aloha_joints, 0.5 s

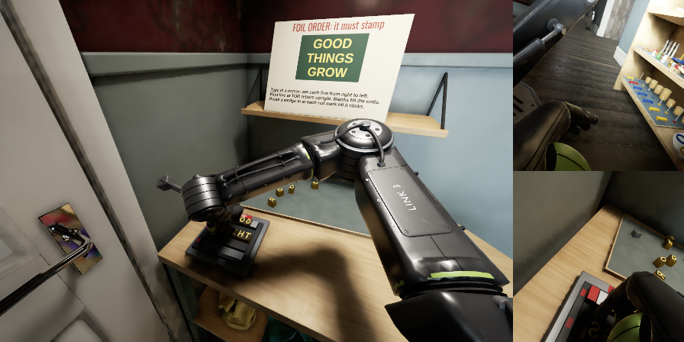R joints 109 28 -108 112 67 -92 136, 497 -113 892, 15 15 -98, 67 -74 -1, 10, tips 15 29 124, 16 62 126, 7 45 64, -10 42 57, -22 42 52. L joints 20 0 128 35 62 67 35, -62 380 401, -65 51 -56, 66 75 -7, 96, tips 15 12 123, 21 -106 124, 4 -106 125, -13 -107 122, -28 -104 102. Torso joints 304. Base. Head -26 31. Camera 102 -39 1297, 77 -38 -51, -44 -90 0
[0.353, -0.004, 2.230, 0.611, 1.081, 1.170, 0.614, 1.00, 0.015, 0.012, 0.123, 0.021, -0.106, 0.124, 0.004, -0.106, 0.125, -0.013, -0.107, 0.122, -0.028, -0.104, 0.102, 1.897, 0.489, -1.888, 1.955, 1.170, -1.601, 2.370, 0.10, 0.015, 0.029, 0.124, 0.016, 0.062, 0.126, 0.007, 0.045, 0.064, -0.010, 0.042, 0.057, -0.022, 0.042, 0.052, 0.304, 0.000, 0.000, 0.000, -0.452, 0.535]

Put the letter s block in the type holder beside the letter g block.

[0.353, -0.004, 2.230, 0.611, 1.081, 1.170, 0.614, 1.00, 0.015, 0.012, 0.123, 0.021, -0.106, 0.124, 0.004, -0.106, 0.125, -0.013, -0.107, 0.122, -0.028, -0.104, 0.102, 1.910, 0.494, -1.877, 1.954, 1.184, -1.609, 2.357, 0.22, 0.015, 0.020, 0.124, 0.015, 0.073, 0.126, 0.007, 0.044, 0.066, -0.010, 0.041, 0.059, -0.022, 0.042, 0.053, 0.304, 0.000, 0.000, 0.000, -0.452, 0.535]
